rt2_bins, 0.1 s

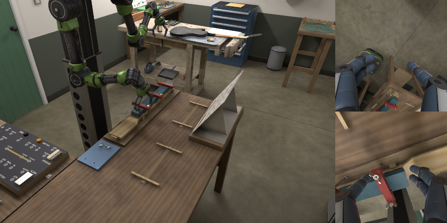R 435 -94 982, -1 -1 -100, -25 -97 1, 83, tips 0 -52 145, 12 48 146, -12 48 147. L 78 701 1147, 0 0 -100, 87 50 0, 71, tips 0 45 145, 12 -43 146, -12 -44 146. Base. Camera 1129 -1088 1787, -39 72 -57, 88 48 2

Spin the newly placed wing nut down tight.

0 128 128 128 128 128 128 95 128 129 128 128 128 128 128 128 128 128 128 128 128 128 128 111 128 128 128 128 128 128 128 128 128 128 128 128
